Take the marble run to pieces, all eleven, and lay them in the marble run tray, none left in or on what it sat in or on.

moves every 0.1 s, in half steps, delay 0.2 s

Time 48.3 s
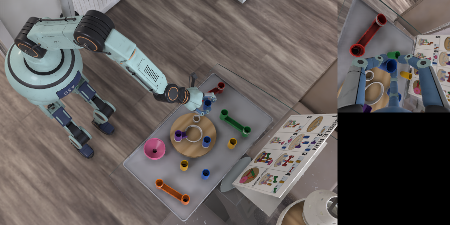C567 R546849413571569516552464423029t500476646i516510645m479513647e445746425

R602528513499504497500
R598546502
R585558493500502500500
R560558490
R537552491
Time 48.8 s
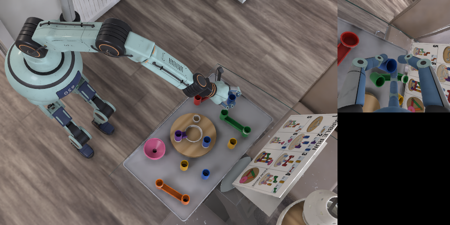C567 R573856418571569514551464422029t500476646i516510645m479513647e458769428

R518536495
R505524498t500503499m503496498
R500512500t500501500m501499500
R500508500t500499500i501501500m499501500
R500504500t500496500i503502500m497501500
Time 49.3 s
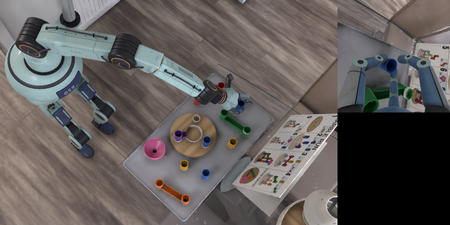C567 R580866417571569514551464422029t500476646i516510645m479513646e461781428

Rt500494500i505503500m495502500
Rt500487500i513507501m488505500
Rt500490500i513507502m491504500
Rt500494500
Ri506503501m498501500
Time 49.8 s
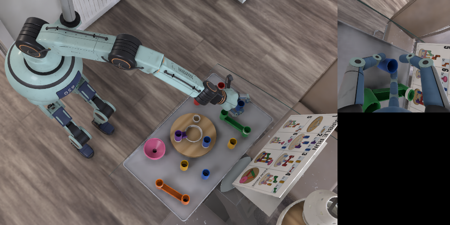C567 R580867417571569514550464422046t500466647i523514645m472517647e461782428

R498496499
R495476497
R486452496500502500500
R462436487501504498500
R437430475501508498500
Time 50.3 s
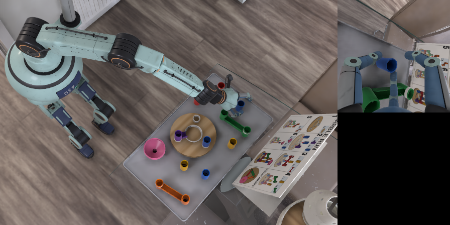C567 R579863416571569514550464422057t500463647i531518646m468519647e460776428

R421436461501510498500
R416450452500510500500
R416464443500510500500
R417476432500512500500
R423492424500512500500
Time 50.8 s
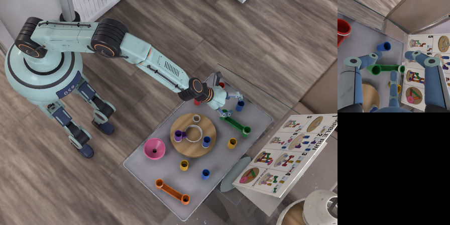C567 R561847407574567508543463418058t500463647i531518646m468519647e447751423

R428506418501510498500
R433520411501510498500
R444528412500510500500
R458530425500510500500
R470528442498508499500
